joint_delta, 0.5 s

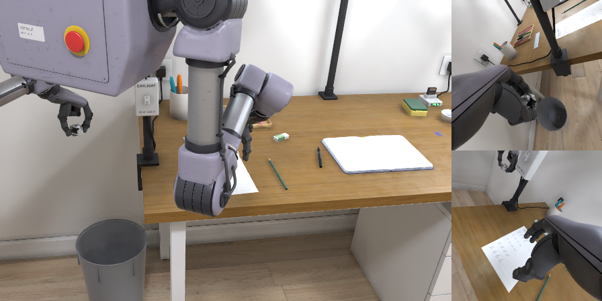R joints -11 2 130 34 -96 -49, 343 -181 862, 0 1 -100, 49 87 1, 70, tips 15 4 125, 24 89 126, 5 89 126, -11 40 66, -27 38 59. L joints -33 21 133 24 -62 -12, 298 282 834, 0 1 -100, -91 42 0, 31, tips 15 -22 124, 22 -66 125, 5 -70 125, -12 -41 61, -27 -39 55. Torso joints 566. Base. Camera -688 -517 1479, 82 29 -50, 36 -93 5

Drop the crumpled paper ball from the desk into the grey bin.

R501495499496497497501t500500500i500500500m500500500r500500500l500500499 L498505500502504503484t500495499i500503499m500503500r500500501l500500500 B506519472
